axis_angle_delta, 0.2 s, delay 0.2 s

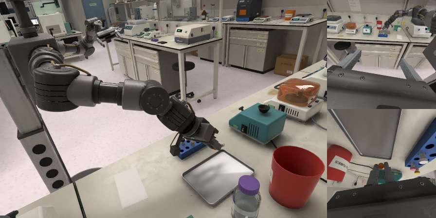R 431 -816 79, 61 -17 -77, -13 94 -32, 16. L 453 48 328, 0 -94 -33, -98 6 -17, 110. Camera 48 -1164 512, 44 76 -48, 83 -55 -10

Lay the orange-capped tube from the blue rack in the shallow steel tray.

right position: -0.4 -2.3 -4.6; rotation: 0.57 -0.33 -0.75 30.5; gripper: 1.2
left position: 0.0 0.0 0.0
